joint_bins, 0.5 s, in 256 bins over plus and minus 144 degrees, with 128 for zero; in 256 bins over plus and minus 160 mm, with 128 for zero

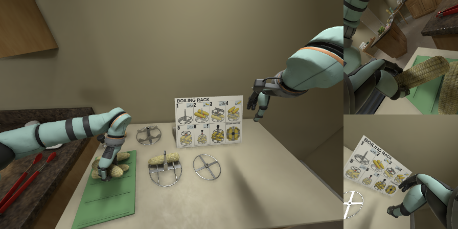R joints 145 97 -115 130 -122 96 -133, 399 -299 1231, 0 0 -100, 94 -34 0, 52, tips 13 7 104, 18 72 105, 3 71 105. L joints 77 54 -73 104 -121 141 -3, 363 201 1007, 0 3 -100, 96 -29 -1, 30, tips 9 -18 104, 22 -60 105, 4 -61 105. Torso joints 301. Base. Camera 119 -8 1445, 80 -7 -60, -8 -100 1

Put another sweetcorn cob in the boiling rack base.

128 128 128 128 128 128 128 166 128 128 128 128 128 128 128 128 128 148 121 114 132 126 131 105 40 129 128 128 128 129 127 128 127 129 128 128 128 128
